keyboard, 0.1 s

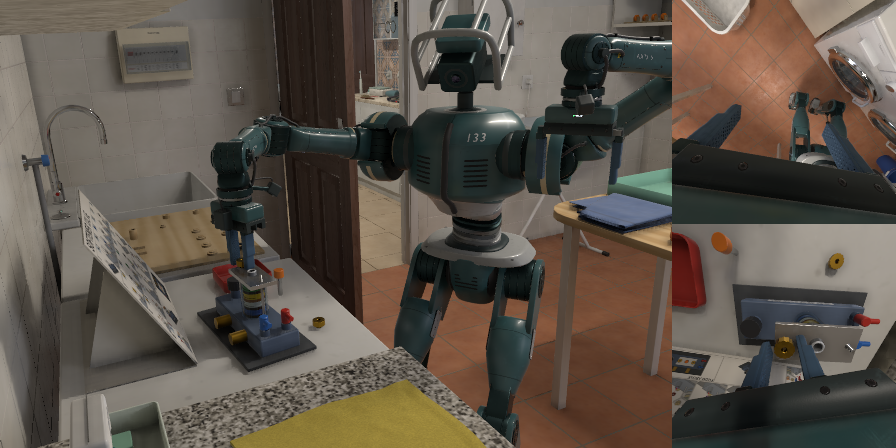R -207 417 1092, 0 100 0, 74 0 -67, 33. L 416 254 1023, 0 100 0, -85 0 53, 110. Base. Camera 1411, -1 30 95, 100 5 0

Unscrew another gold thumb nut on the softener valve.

R> d1 w1 e13 z7
